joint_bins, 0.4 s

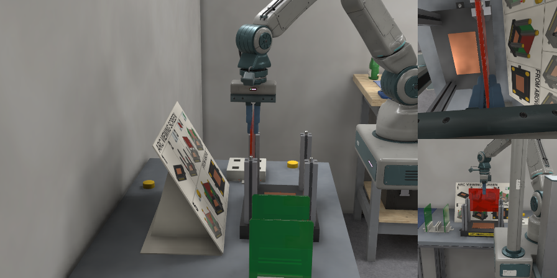R joints -13 30 27 96 -16 58 -43, 502 280 242, 1 0 -100, 100 -4 1, 5. Torso joints 613. Base. Camera 495 1586 619, 9 -95 -30, -100 -9 -2

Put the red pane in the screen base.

128 130 127 131 127 123 129 0 128 128 128 128
